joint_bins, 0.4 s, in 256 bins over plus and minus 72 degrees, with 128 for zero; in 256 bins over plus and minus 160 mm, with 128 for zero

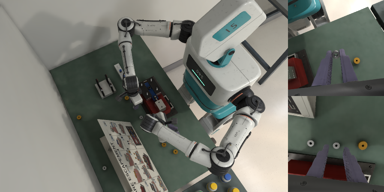R joints 94 37 -99 107 91 -83 71, 431 -139 876, 0 0 -100, -1 -100 0, 36. L joints 106 25 -104 93 -52 103 50, 341 132 980, -51 15 -85, 28 96 0, 18. Torso joints 338. Base. Camera 633 356 2118, -20 -37 -91, -87 50 -1

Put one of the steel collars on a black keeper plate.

127 128 127 128 127 129 128 71 128 128 128 128 128 128 128 0 128 128 128 128
